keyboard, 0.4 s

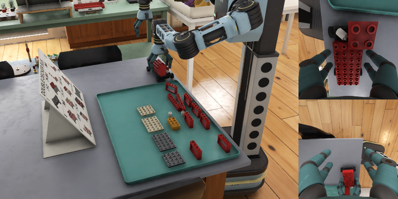R -40 589 1703, 0 100 0, 95 0 30, 80, tips 19 -48 131, 19 48 131, -19 48 131, -19 -48 131. L 36 701 1476, 0 100 0, -93 0 -38, 81, tips 19 49 131, 19 -48 131, -19 -49 131, -19 49 131. Base. Camera 1510, -2 52 85, 100 3 0

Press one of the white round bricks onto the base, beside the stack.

L> x19 thumb 0 -12 0 index 0 12 0 middle 0 12 0 ring 0 -12 0
